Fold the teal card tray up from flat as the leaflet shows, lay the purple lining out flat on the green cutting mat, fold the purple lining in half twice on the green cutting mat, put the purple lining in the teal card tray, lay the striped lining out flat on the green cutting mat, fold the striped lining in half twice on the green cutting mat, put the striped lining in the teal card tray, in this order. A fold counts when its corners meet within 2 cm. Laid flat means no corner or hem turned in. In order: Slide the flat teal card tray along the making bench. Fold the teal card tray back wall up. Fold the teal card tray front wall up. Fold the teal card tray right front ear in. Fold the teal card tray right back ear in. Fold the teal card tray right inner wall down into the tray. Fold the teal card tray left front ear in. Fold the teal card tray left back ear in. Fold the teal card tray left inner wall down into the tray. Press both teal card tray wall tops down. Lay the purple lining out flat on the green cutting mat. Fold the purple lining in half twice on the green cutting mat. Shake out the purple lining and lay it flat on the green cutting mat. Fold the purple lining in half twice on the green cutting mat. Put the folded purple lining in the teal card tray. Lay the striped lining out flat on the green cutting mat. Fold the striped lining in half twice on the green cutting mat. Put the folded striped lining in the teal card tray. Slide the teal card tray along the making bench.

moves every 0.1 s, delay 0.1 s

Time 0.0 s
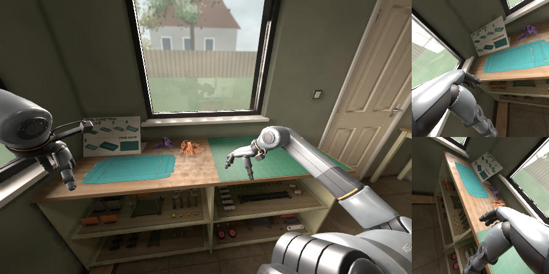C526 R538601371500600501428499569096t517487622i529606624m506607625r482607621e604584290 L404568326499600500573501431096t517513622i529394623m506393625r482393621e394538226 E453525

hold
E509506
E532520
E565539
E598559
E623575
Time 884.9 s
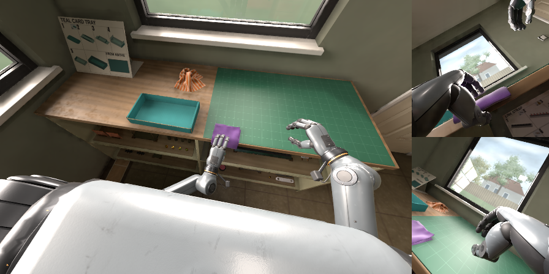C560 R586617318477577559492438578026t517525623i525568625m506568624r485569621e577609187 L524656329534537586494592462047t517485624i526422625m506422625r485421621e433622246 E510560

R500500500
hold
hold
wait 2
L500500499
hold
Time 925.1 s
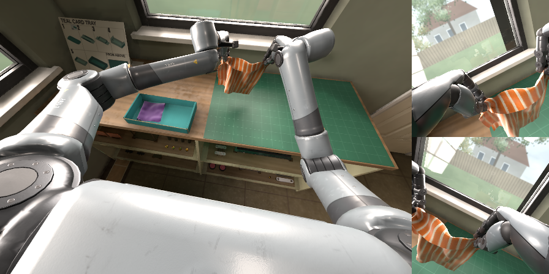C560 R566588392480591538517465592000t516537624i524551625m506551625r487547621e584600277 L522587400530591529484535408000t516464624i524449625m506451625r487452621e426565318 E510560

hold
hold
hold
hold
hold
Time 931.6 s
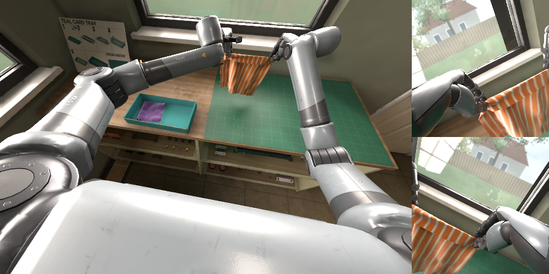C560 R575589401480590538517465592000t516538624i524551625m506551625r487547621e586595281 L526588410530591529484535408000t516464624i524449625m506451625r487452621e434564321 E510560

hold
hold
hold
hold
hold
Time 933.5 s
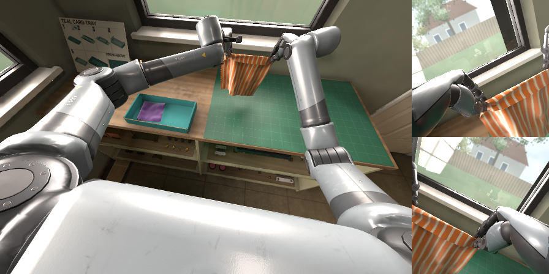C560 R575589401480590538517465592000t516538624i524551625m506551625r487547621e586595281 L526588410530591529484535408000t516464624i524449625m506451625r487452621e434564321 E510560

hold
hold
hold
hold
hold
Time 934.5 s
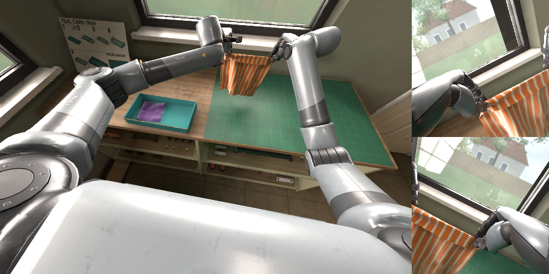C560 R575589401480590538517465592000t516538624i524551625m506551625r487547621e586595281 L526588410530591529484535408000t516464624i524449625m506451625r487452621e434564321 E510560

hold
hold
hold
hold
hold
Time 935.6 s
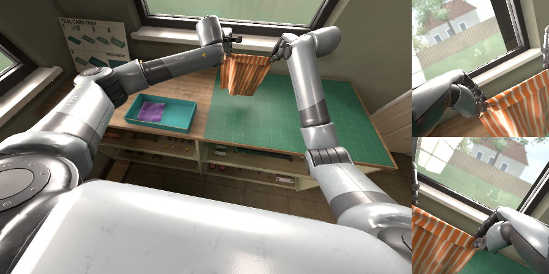C560 R575589401480590538517465592000t516538624i524551625m506551625r487547621e586595281 L526588410530591529484535408000t516464624i524449625m506451625r487452621e434564321 E510560

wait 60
R501501504 L501502504
R502503508 L502504508
R502505511 L503505510
R502507512 L503505511
R501508512 L503507512
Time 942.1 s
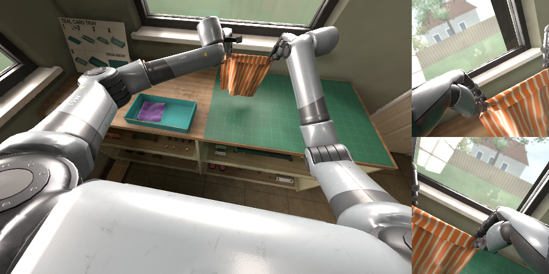C560 R576591404480590538517465592000t516538624i524551625m506551625r487547621e585593282 L527590412530591529484535408000t516464624i524449625m506451625r487452621e437565321 E510560

R501509511 L503510511
R501512509 L502512509
R500513506 L502513506
R499515502 L501515503e503504499
R499515499 L500516499
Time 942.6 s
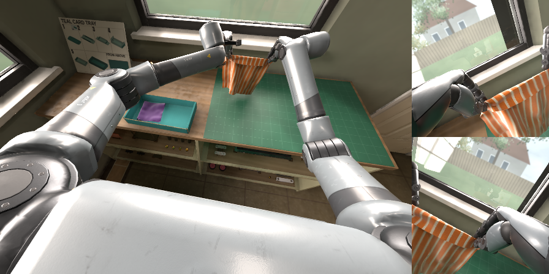C560 R577596409480590538517465592000t516538624i524551625m506551625r487547621e583591285 L528595418530591529484535408000t516464624i524449625m506451625r487452621e442566321 E510560

R499515495 L499514495
R499514492499500499500 L499514491
R498514489 L498514489
R498513487 L497514487499499500500
R498514486 L498513486499499501500
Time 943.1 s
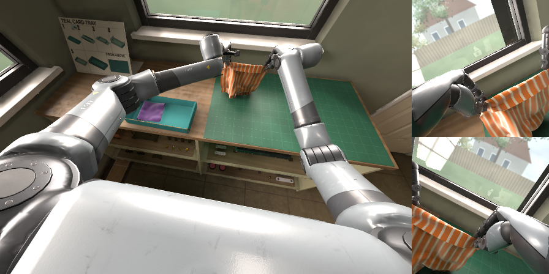C560 R576605406481591537516466592000t516538624i524551625m506551625r487547621e583597280 L528604414530591529484535408000t516464624i524449625m506451625r487452621e440571319 E510560

R498513485499500500500 L498513485
R497513485 L497513485
R497513485m500494498 L497513486
R497512485499500499500 L497512486499500501500
R497512485 L498512485e492503497
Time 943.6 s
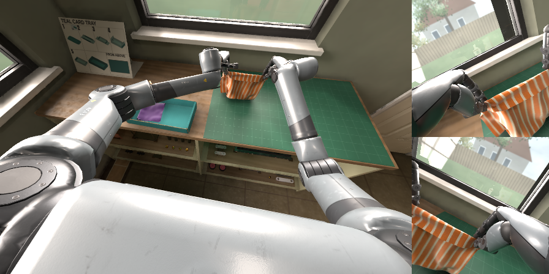C560 R575612398481591536516466593000t516537624i524551625m506551626r487547621e583604272 L527611406529591529485534407000t516464624i524449625m506451625r487452621e435576317 E510560

R497512485498501500500 L498512485499500501500
R497512485498501500500 L497512485498500501500
R496511485498500499500m500495497 L497512484498500501500
R496511485 L497511484498500501500
R497511484498500500500 L497511484
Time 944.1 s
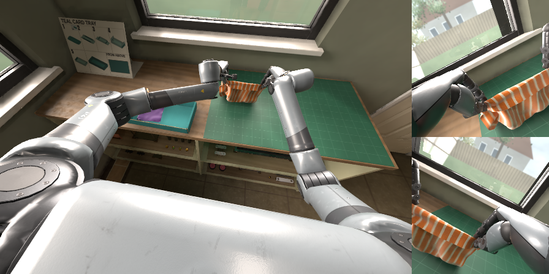C560 R573618390483592534517469593000t516537624i524551625m506551626r487547621e583608266 L525617399527593527484532406000t516464624i524449625m506451625r487452621e432579315 E510560

R498511484498500500500 L498512484499500501500
R498511485 L498511484499500501500
R497511485498500500500 L498511484498500501500
R497512484498500500500 L497511485
R497512484498500499500 L497511485499500501500
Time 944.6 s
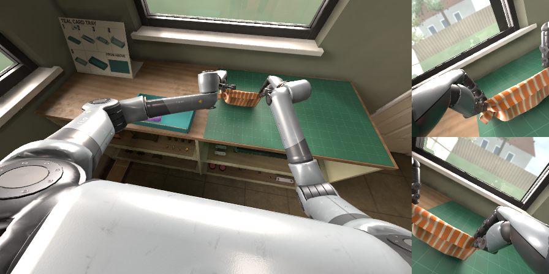C560 R572624382483593532517471594000t516537624i524551625m506551625r487547621e583612259 L524624390525594525484529406000t516464624i524449625m506451625r487452621e428582312 E510560

R497511485498500499500 L497511484498500501500e495502496
R497511485498500500500 L497512484498499501500
R497512484497500500500 L498511484498499502500
R497511484497500499500 L498512483497500502500
R498511485497500499500 L498510484497500501500
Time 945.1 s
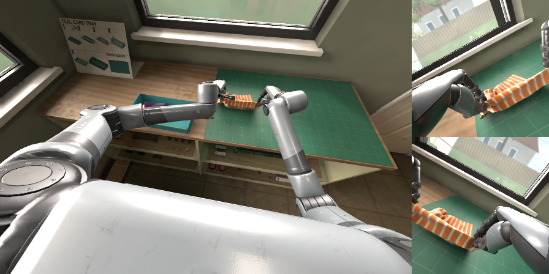C560 R570631373484595528517475595000t516538624i524551625m506551625r487547621e582616251 L522631382523595522484526405000t516464624i524449625m506451625r487452621e425586309 E510560

R498511484497500500500 L497511485497500501500
R497511484497500500500 L498511485497500502500
R497511484497501500500 L498511485498500502500e496502498
R497511484497501500500 L498510484498500501500
R497510484497500499500 L497510484497500501500
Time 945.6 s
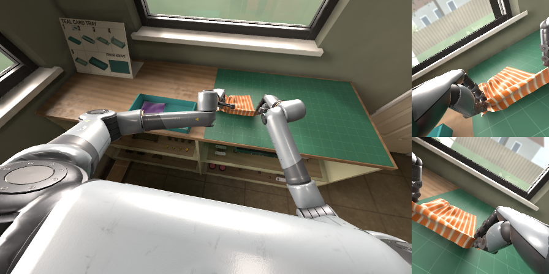C560 R569637364485596523517480596000t516538624i524551625m506551625r487547621e581618244 L521636373520596517484521404000t516464624i524449625m506451625r487452621e423588307 E510560

R497510484496500499500 L497510484497500502500
R497509484496500499500 L497509484497500502500
R497508485496500499500 L497508485497500502500
R497507486496500499500 L497508485496500502500
R498507486496500499500 L498507486497500502500
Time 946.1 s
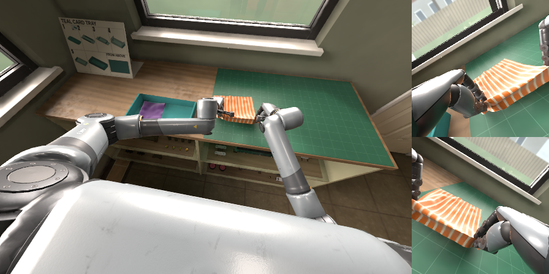C560 R567642356487598517517486597000t516538624i524551625m506551625r487547621e581619238 L519641364518598512483515403000t516464624i524449625m506451625r487452621e421589305 E510560

R498506487497500499500 L498505487497500502500
R498504489 L499505489498500502500
R498504491498500500500 L499504491e499499500
R499502495 L499502494499500501500
hold
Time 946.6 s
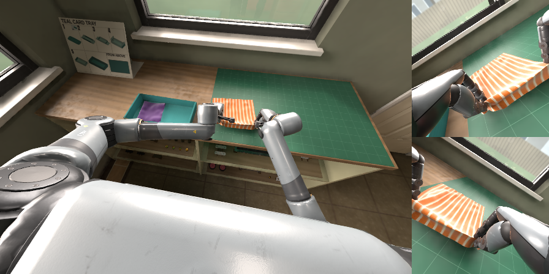C560 R566645349488599512517491598000t516538624i524551625m506551625r487547621e580620233 L518644357514599508483511402000t516464624i524449625m506451625r487452621e420590304 E510560

R500500500
hold
hold
hold
hold
hold
hold
hold
L500500500
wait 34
R500501499 L500501500
R500503499501500499500 L500503499
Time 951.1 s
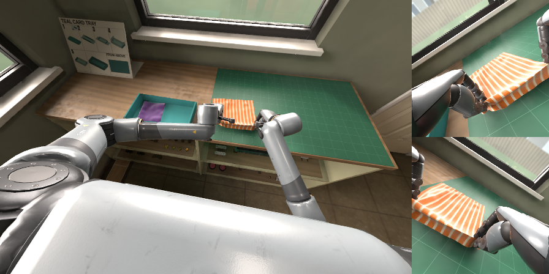C560 R566645348488599511517491598000t516538624i524551625m506551625r487547621e580620233 L518645357514599507483510402000t516464624i524449625m506451625r487452621e420590304 E510560

R500505499 L500505499501500500500
R500507498501500499500 L500506498502499501500
R500508498501500498500 L499508498
R500509498501500498500 L499509498501500501500
R500508499 L499508499502500501500
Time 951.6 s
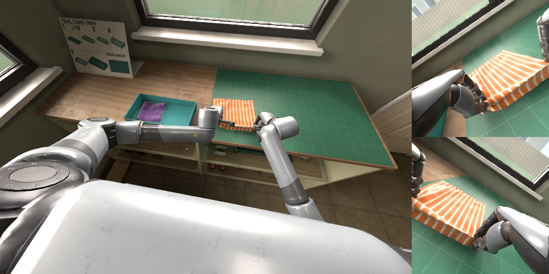C560 R566649348490599513517488598000t516538624i524551625m506551625r487547621e580620231 L518648357513599509484511402000t516464624i524449625m506451625r487452621e421592303 E510560

R500507499501501499500 L499507499
R500505499 L500506499501500501500
R501504499501500499500 L500504499
R501502500
hold
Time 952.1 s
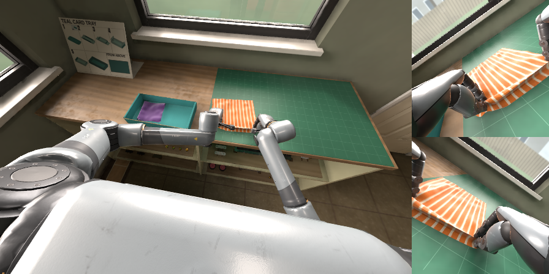C560 R566652347492599515517487598000t516538624i524551625m506551625r487547621e578620230 L518651356511599511484513402000t516464624i524449625m506451625r487452621e422593302 E510560

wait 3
R500501500 L500501500
R500502500 L500502500
R500502500 L500502500
R500502500 L500502500
R500502500 L500502500
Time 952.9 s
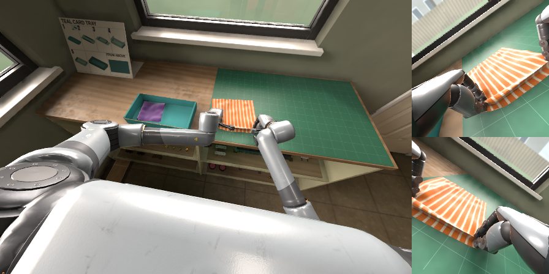C560 R566652347492599515517487598000t516538624i524551625m506551625r487547621e578621229 L518651356511599511484513402000t516464624i524449625m506451625r487452621e422594302 E510560

hold
hold
Rt502512496i499493497m500497498r500503500 Lt502489496i499506498m500501499r500498500
Rt501500499i500505501m500507500r499510501 Lt501499498i500495500m500491500r499493500
Rt501487500i501515501m500516500r498520501 Lt501511500i502483501m500484501r498476502
Rt501482499i502518500m500519499r498524501 Lt501516500i502480500m500480501r498474501
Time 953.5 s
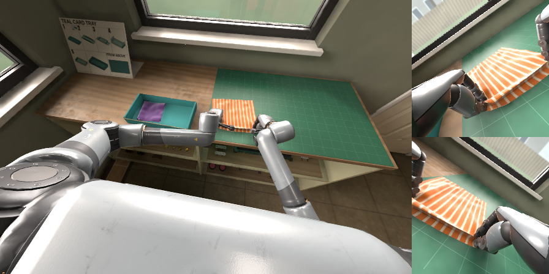C560 R566653348492599515517487598000t516538624i524554626m506554625r487553622e578621230 L518652356511599511484513402000t516464623i524448625m506447624r487448621e422594302 E510560

Rt500480500i501516500r499515499 Lt500516500i502482498m500486499r498483499
Rt500483500i501510499m500509500r499508499 Lt500513500m500490500
R500502500t500487500m500504500 Lt500510500
Rt500490500 Lm500497500
Rt499492500 Lt499506500
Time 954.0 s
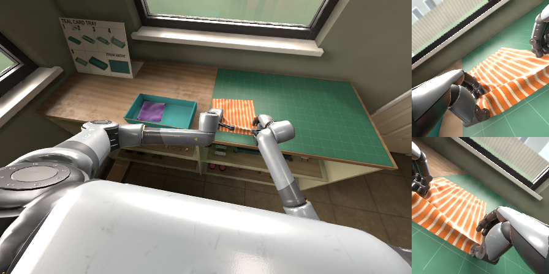C560 R566652348492599515517487598036t518520623i526572625m506573625r485573621e578621230 L518652356511599511484513402035t517479623i526427624m506428625r485427621e422594302 E510560

Rt499494500
Rt499496500
Rt499497501 Lt500498500r500504500
R500502500t498499501 L500502500t500492500i500503500m500502500r500505500
Lt501488499i500505499
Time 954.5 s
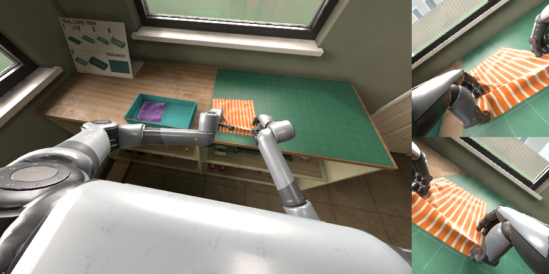C560 R566652348492599515517487598040t518516623i526573625m506573624r485573621e578621230 L518652356511599511484513402038t517482623i526427624m506427624r485429621e422594302 E510560

R500502499t498500501 L500502500m500503500
R501502498t499501501 L501502499t500495500i500503500r500502500
R501503497t499501501 L501501498t499500501i500501501m500502500r500503500
R501503496 L501501497t499502501i500500501r500503500
R501503496t498500500 L501501496m500502500r500504500
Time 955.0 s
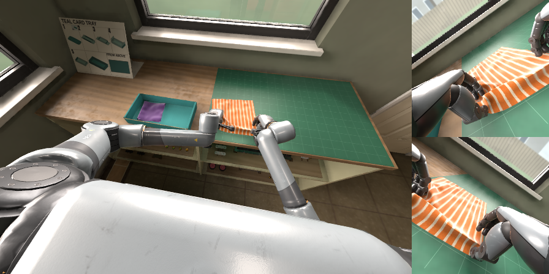C560 R566652347492599515517487598037t517519624i526573625m506573624r485573621e579621229 L518652356511599511484513402023t517470622i525432624m506431624r486434621e422594302 E510560

R501503496 L501502496i500501500m500502500
R500503495 L500502496t500503501r500503500
R500502494 L500502495
R500502495 L500503495m500501500
R501503495t499496500 L500503495r500501500
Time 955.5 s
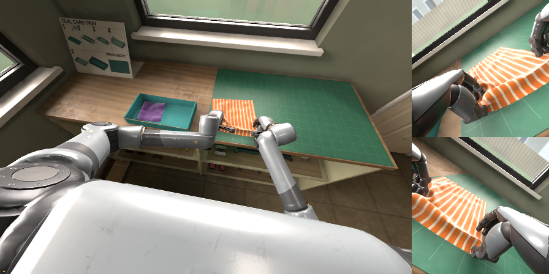C560 R566652345492599515517487598034t516522624i526573625m506573624r485573621e578621227 L518652353511599512483513402021t517470623i525433624m506433624r486438621e422595301 E510560

R500503495t500496500 L500502495
R500503495 L500502495
R500503495t500495501 L500503495
R500502495 L500503495
R500503495 L500502495
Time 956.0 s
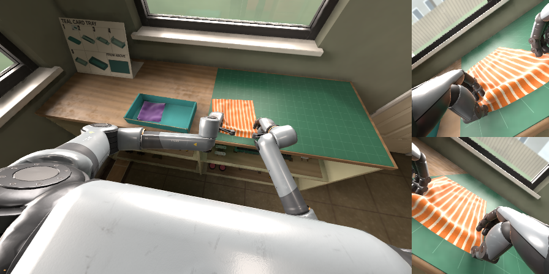C560 R566652342492599515517487598035t517521623i526573625m506573624r485573621e579620224 L518652351511599512483513402020t517470623i525433624m506434624r486438621e421595300 E510560

R500503496 L500502496
R500503496 L500503497
R500503496 L500503497
R500503497t500495500 L500503497
hold
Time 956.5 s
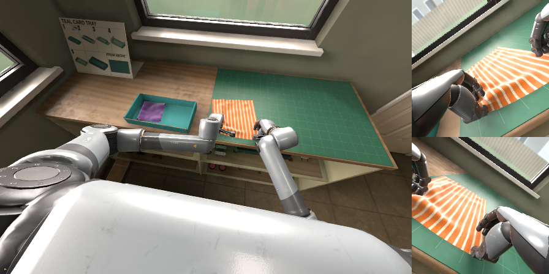C560 R566652340492599515517487598036t517521624i526573625m506573624r485573621e579620222 L518652349511599512483513402020t517470623i525433624m506434624r486438621e421596300 E510560

hold
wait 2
R499502499501500500500 L500502499502500500500
R499502498503500500500t499497501 L499502498503500499500
R498502498504500499500 L498502497504500499500
R498502498505500499500 L498502497505500499500
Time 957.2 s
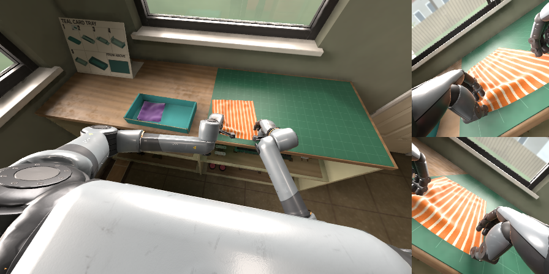C560 R566652340492598517517485597037t517519623i526573625m506573624r485573621e578620221 L518652349512598514483516403020t517470623i525433624m506434624r486438621e420596299 E510560

R498502498505500499500 L498502497505500499500
R498502497505500499500 L498503497505500499500
R497503497506500499500 L498503497506499499500
R497503498507500499500 L498503497506499499500
R497503497506500499500 L497503497506500499500
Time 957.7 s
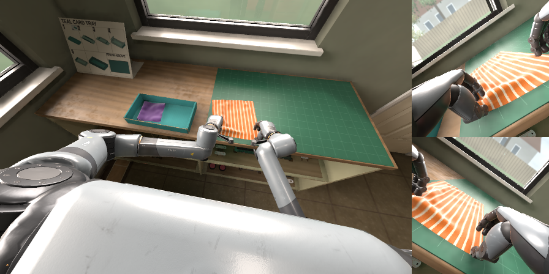C560 R566651339494596526517475595036t516521624i526573625m506573624r485573621e576620216 L517652347514596524484526405020t518469623i525433624m506434624r486438621e419598296 E510560

R496503497506500499500t501496500 L497503497506500499500
R496503497507500499500 L497504497507500499500
R497503498507500499500 L497504497507500499500
R497503498t502495500 L497504498
L497504498
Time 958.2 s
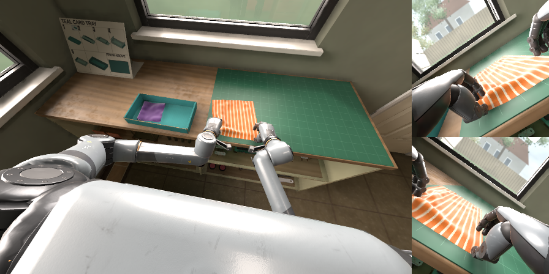C560 R565651338497593538516463592035t516521623i526573625m506573624r485573621e571620210 L516652346516592535485537409018t518468622i525433624m506434624r486438621e417600293 E510560

R497504500 L497504498
R497503499t501495501 L497504498r500501500
R497503499 L497504499m500501500
R497503499t500494501 L497504499
R497503499t500494501 L497504498
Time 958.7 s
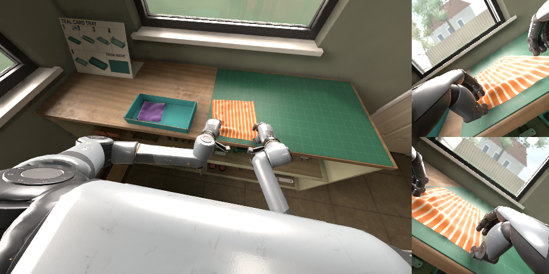C560 R563651338497592539516462591035t517521623i526573625m506573624r485573621e570620209 L515652345516592536485538409017t519467622i525433624m506434624r486439621e416600292 E510560

L497504498
R498503499 L497504499
R498503499t500494501 L497503499
R498503499
L498504499
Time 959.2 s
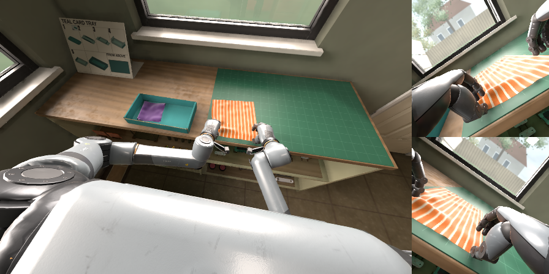C560 R563651337497592539516462591035t517521623i526573625m506573624r485573621e569620209 L514652344516592536485538409016t519466622i525433624m506434624r486439621e415600291 E510560

hold
R499503500
Rt499493501
hold
R499503500t499499500i500496499m500498500r500496500
R499502500t500504500i500495500m500495500r500495500 L499502500m500499500r500498500
R499501500t500505500 L499500500m500498500r500495500
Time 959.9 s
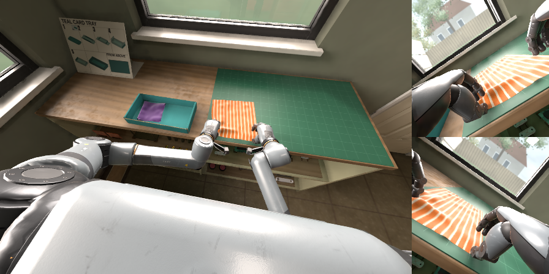C560 R562651337497592538516463591034t517521624i526571625m506572624r485571621e569620209 L514652344516592536485538409016t519466622i525433624m506434624r486439621e415600291 E510560

R499498500t500504499i500499500m500500499r500496500 L499498501t498508501i500499500r499493500
R500495500t500501500i500499500m500499500r500499500 L500497501t498507501
R500492500t500501500 L500494500t499507501
R500491500 L500491500t499505501
R500488500 L500488501t500502500
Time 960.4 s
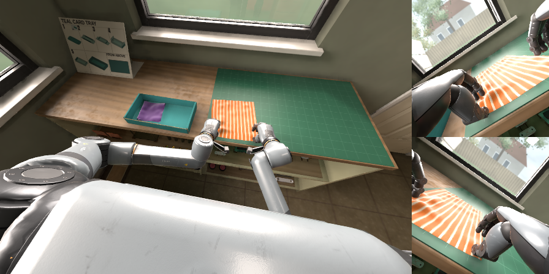C560 R562648337497592538516463591026t517526624i525568625m506569624r486568621e569620208 L513649343516592536485538409027t517475623i525432624m506433624r486432621e414599291 E510560

R500486500 L501487501t500499500
R500485500 L501485500
R500485500 L500484499
R500486501 L500486500e499495505
R500488500 L500489500
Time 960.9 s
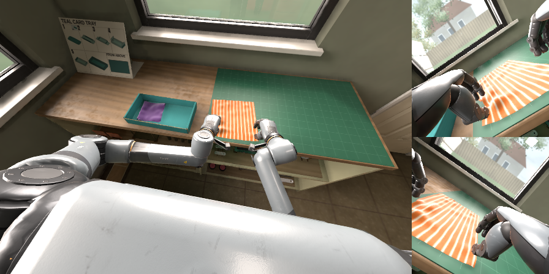C560 R562641337497592538516463591025t517526624i525568625m506568624r486568621e571620209 L514642343516592536485538409026t517475623i525432624m506433624r486432621e413598292 E510560

R501492500 L500491500
R501495500 L500494501
R500497500
L500499500
hold
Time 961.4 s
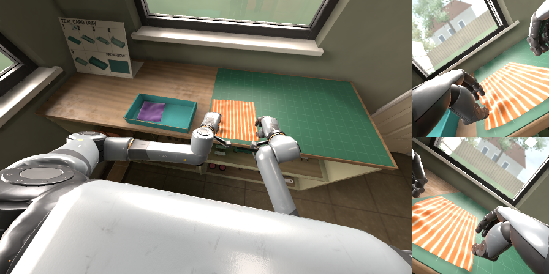C560 R562637337497592538516463591025t517526624i525568625m506568624r486568621e572620210 L514639344516592536485538409026t517475623i525432624m506433624r486432621e413596293 E510560

hold
R499500506500499500500 L500501500501501500500
R497500512500497501500 L499501501502503500500
R496499517500496501500 L498502502502505499500
R494499521500495500500 L498502502502506499500
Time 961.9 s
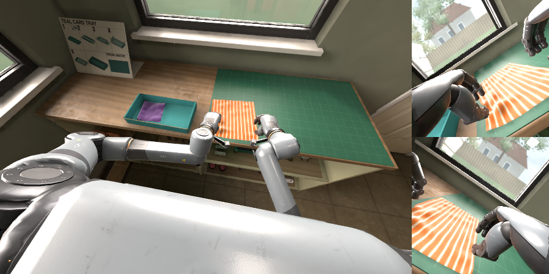C560 R561637341494592538513463592025t517526624i525568625m506568624r486568621e574621215 L513639344518591537481540410026t517475623i525432624m506433624r486432621e411595293 E510560

R493499524500493500500 L498502502503508499500
R493498527500492501500 L498502502504509498500
R493498529499493501500 L497502503504509498500
R492498530499493501500 L497502503504509498500e489490499
R492497530500492501500 L497502503504509498500
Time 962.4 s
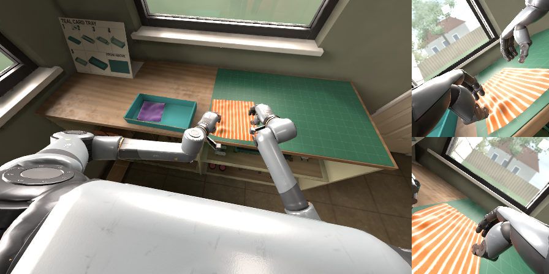C560 R557637354489593536503464593025t517526624i525568625m506568624r486568621e579620228 L512640345525588540470546416026t517475623i525432624m506433624r486432621e406592292 E510560

R492497529500492501500 L497502503504510498500
R492497529500493501500 L497502503504510498500
R492498529500493501500 L497502503504509498500
R492498529500492501500 L498501503504508498500
R491498528500492501500 L498502503503507499500
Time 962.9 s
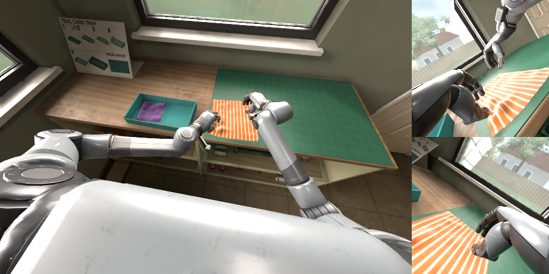C560 R552635372482593533488465593025t517526624i525568625m506568624r486568621e585615249 L511640347536584541457554428026t517475623i525432624m506433624r486432621e401588290 E510560

R489499527500493501500 L499501502502505499500
R487500525499493500500 L499501502502504499500
R482501523499492500500 L499502501
R479502520500491500500 L499502500
R476504517500491500500 L500502500
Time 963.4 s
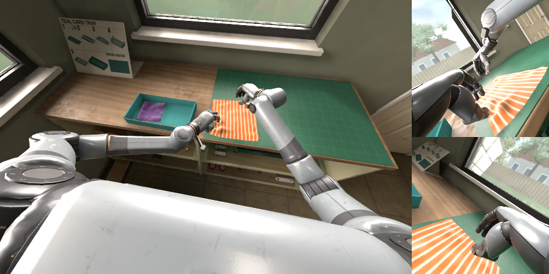C560 R545636384477593529476466591025t517526624i525568625m506568624r486568621e585609262 L511641348539582541453556432026t517475623i525432624m506433624r486432621e400588289 E510560

R475504515500492500500 L500503500
R474504515499492501500 L500504500
R473505515499491501500 L500505500e501500501
R473505515500491500500 L500506500
R473506515499492500500 L500505500
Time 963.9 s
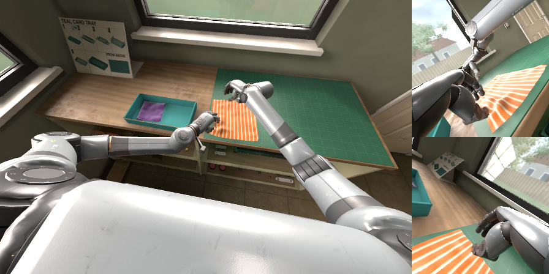C560 R531639393472593524461467586025t517526624i525568625m506568624r486568621e581602275 L511644348539582541453556432026t517475623i525432624m506433624r486432621e400589288 E510560

R474506515499492500500 L500505499
R475506514500491500500 L500505499
R477509513500492500500 L500506500
R480511512499494500500 L500506500
R485513508 L500505500
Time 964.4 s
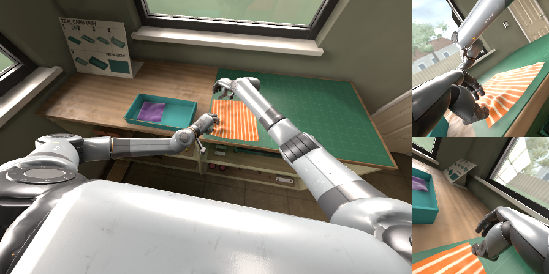C560 R517643400469593518448468579025t517526624i525568625m506568624r486568621e570593288 L511647348539582541453556432026t517475623i525432624m506433624r486432621e401590288 E510560

R490514505500499500500 L500504500
R494515504 L500503500
R496513503
R498508501 L500501500
hold
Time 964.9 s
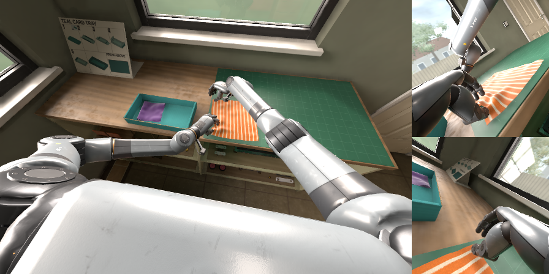C560 R513650403469593517447468579025t517526624i525568625m506568624r486568621e557585295 L511648348539582541453556432026t517475623i525432624m506433624r486432621e402592287 E510560

hold
L501499499
hold
R500501500 L500500500
R499502500 L500501501
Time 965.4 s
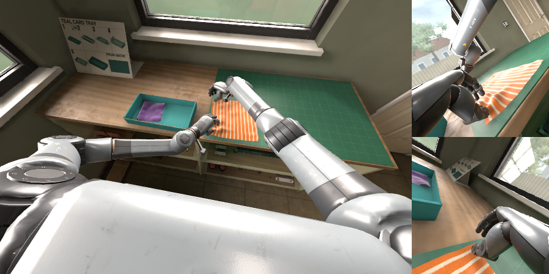C560 R513651403469594517447468579025t517526624i525568625m506568624r486568621e556584295 L511649348539582541453556432026t517475623i525432624m506433624r486432621e402592287 E510560

R499502500 L501502501
R500502500
R500502501 L501501501
R499502500 L501502501
R499503500t500499500
